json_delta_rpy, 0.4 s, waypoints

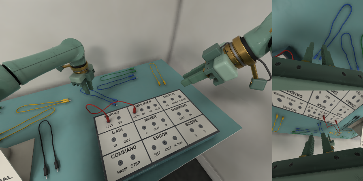R 463 -200 285, 34 51 -79, -83 55 0, 21. L 646 170 103, 0 -1 -100, 93 -36 0, 22. Base. Head -7 45. Camera 200 -10 525, 70 -9 -71, -12 -99 0

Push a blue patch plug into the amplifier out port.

{"right": {"position": {"x": -2.2, "y": -9.7, "z": 2.4}, "rotation": {"roll": -0.1, "pitch": 0.1, "yaw": 0.0}}, "left": {"position": {"x": 0.7, "y": 1.8, "z": -17.8}, "rotation": {"roll": 0.5, "pitch": -0.4, "yaw": 3.4}}, "base": {"forward": 0.1, "left": -0.1, "turn_left": 0.0}}
